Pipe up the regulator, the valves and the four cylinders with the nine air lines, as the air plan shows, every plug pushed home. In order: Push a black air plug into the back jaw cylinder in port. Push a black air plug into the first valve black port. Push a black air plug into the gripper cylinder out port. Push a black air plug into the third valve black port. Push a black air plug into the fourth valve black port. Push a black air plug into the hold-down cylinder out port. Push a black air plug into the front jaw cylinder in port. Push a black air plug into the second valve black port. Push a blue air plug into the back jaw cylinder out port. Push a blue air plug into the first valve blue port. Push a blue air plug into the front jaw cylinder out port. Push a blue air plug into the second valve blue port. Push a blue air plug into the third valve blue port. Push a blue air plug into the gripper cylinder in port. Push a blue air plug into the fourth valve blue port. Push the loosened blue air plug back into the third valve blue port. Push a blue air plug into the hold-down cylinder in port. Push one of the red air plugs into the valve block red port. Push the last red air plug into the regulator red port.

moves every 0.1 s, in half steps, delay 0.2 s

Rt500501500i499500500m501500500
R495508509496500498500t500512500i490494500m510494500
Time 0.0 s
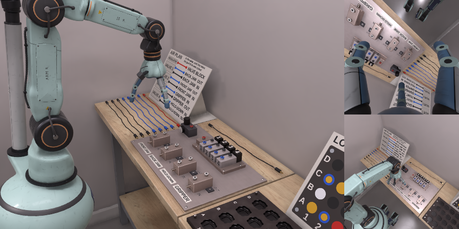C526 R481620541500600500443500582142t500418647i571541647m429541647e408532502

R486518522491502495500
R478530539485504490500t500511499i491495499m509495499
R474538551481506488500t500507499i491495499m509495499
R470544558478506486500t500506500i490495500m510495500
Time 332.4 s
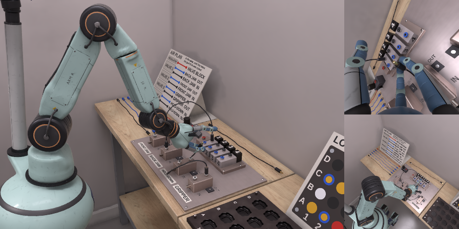C526 R523664522569565533441576472055t500414646i505500650m485503651e445544505

R498522502500498500500i497498499m504497499
R498520504i497498499
R498514502m504497499
R496510502500498500500
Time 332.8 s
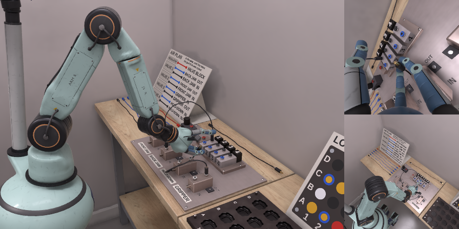C526 R523668522568565534442576472052t500414646i503498650m488501651e449546505

hold
R500502500
hold
hold
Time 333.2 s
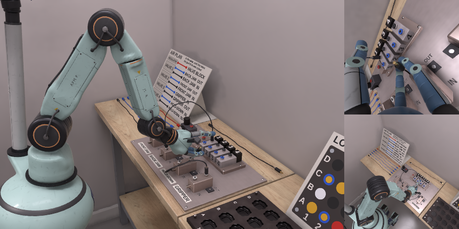C526 R523669523568565534442576471051t500414646i503497650m489500651e450547505

hold
R502496502
R505494506500502500500
R509490509
R513486513500502498500
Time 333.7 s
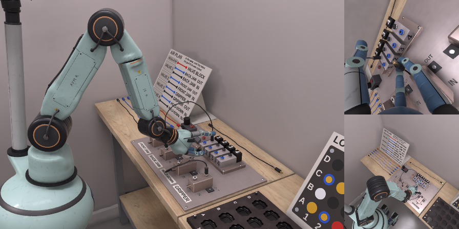C526 R523669523568565534442576472051t500414646i503497650m489500651e450547505

R517486512
R517490512502502498500
R517494512
R517496512
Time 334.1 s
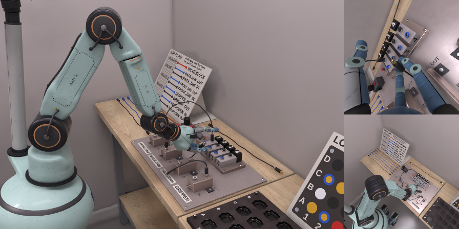C526 R526666526570564533442577473051t500414646i503497650m489499651e449546507

R520496514
R520496514500502502500
R522494514
R520496514
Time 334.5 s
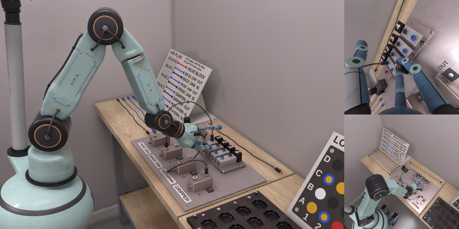C526 R531665529570564533442577474051t500414646i503497650m490499651e450547508

R521496512498500500500
R519498512
R519498512500502500500
R519500512
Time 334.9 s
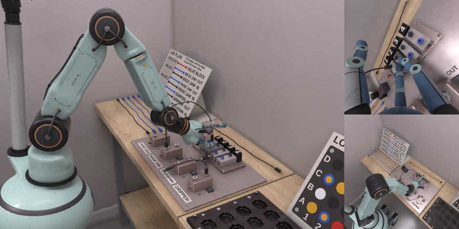C526 R535664531569564532441576473051t500414646i503497650m490499651e450548509

R521502512498502502500
R519508512498502504500
R517512510498502504500
R515514508
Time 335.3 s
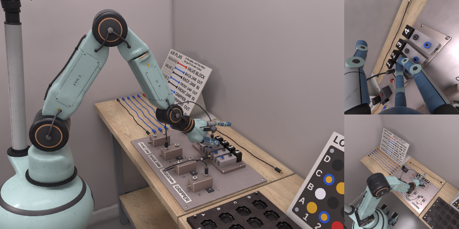C526 R539665534569566531440575474051t500414646i503497650m490499651e452549510

R513512507
R509510505498502502500
hold
R500502500500500500500
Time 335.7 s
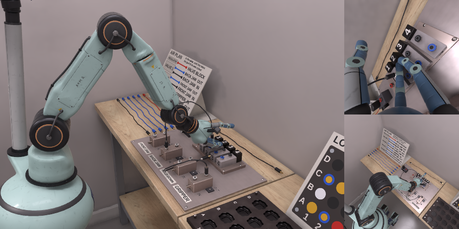C526 R542668536568568529438574473051t500414646i503497650m490499651e455551512

hold
hold
hold
Ri505507501m496509500
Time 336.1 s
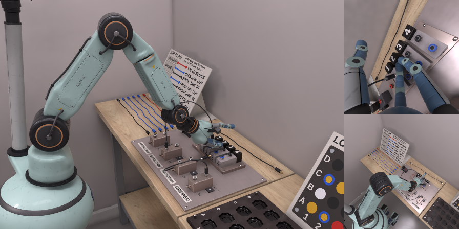C526 R542668535568567529438574474051t500414646i503497650m490499651e455552512

hold
Ri505507501m496508500
Ri506505501m494505500
Ri507504500m494504499
Ri507504500m493504499
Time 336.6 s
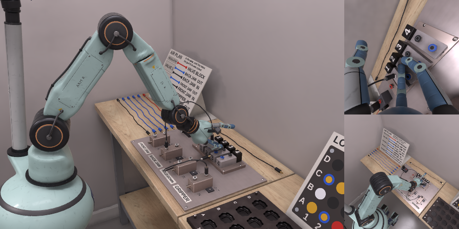C526 R542668535568567529438574474058t500414646i508504651m486508651e455552512

Ri507504500m493504499
Ri507504500m494504499
Ri507504499m495504498
Ri506505499m499502498
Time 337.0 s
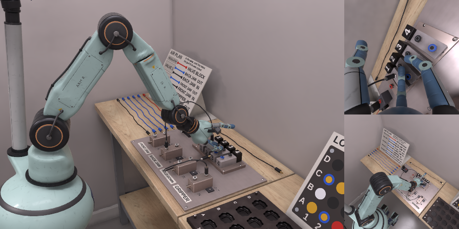C526 R542668535568567529438574474068t500414646i515508650m480512648e455552512

Ri506505499m504498497
Ri506505499m506496499
Ri502502498
R494498497498498502500i496497498
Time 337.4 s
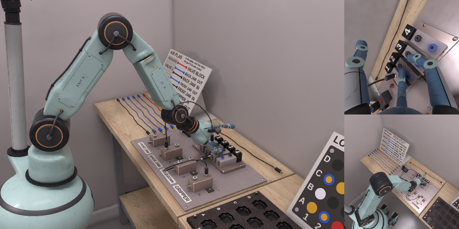C526 R542668535568567529438574474072t500414646i521513648m482511646e455552512

R485494494497494506500i494495498
R475492491497490508500i491494499
R471494489495488511500i495496499
R469496489493486513500i498499500
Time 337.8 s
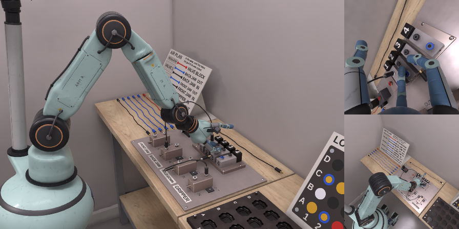C526 R539667534564570531437571470066t500414646i517509646m484509646e453550510

R469496489493486513500
R469500489493486513500
R469506491491484513500
R471516491491484513500
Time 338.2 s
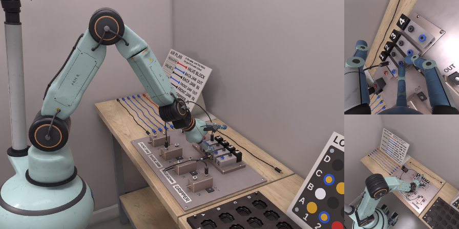C526 R532667532554577533434564460064t500414646i514508646m485509646e449547508

R475524493491486513500
R477530495493488511500
R482528498493490509500
R488524497495492509500
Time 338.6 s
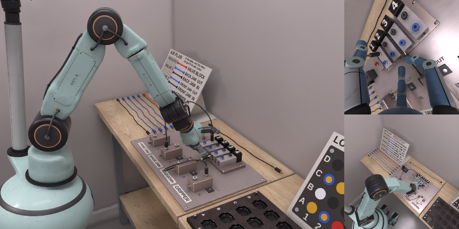C526 R526671530544583534434555449064t500414646i514508646m485509646e450547507

R492516499497494506500
R496508498
hold
hold
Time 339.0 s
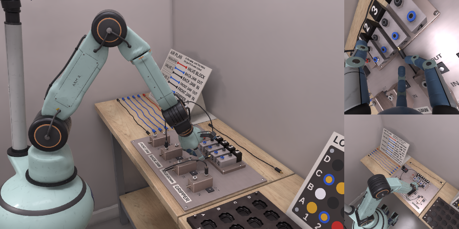C526 R524675530539586533434551445064t500414646i514508646m485509646e452549508

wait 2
R500504500
R498508502
R498510502
R500512502
R500514502500498498500
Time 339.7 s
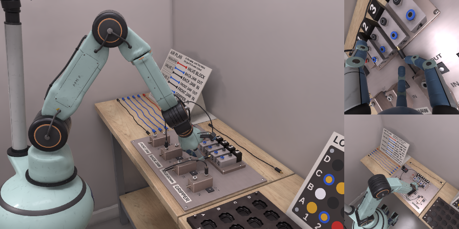C526 R524676530539586533434551445064t500414646i514508646m485509646e453549508

R500514500
R498514500500500500500
R498512500
R500510500
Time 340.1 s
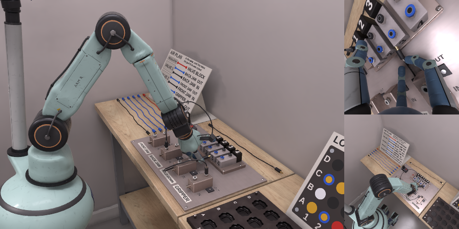C526 R524679530539586533435551444064t500414646i514508646m485509646e455551508

R500508498
hold
R500504500i501501501m501500501
Ri502502501m501501502
